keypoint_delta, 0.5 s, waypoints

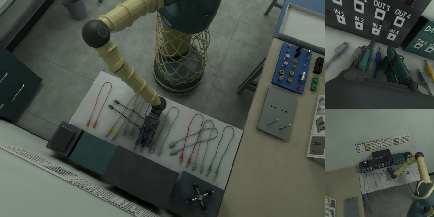R -81 1144 190, -35 35 -87, -93 0 37, 32. Base. Camera 1175, 2 95 32, 100 -2 0

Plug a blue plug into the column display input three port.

R500500500476500510526500490 B500500500
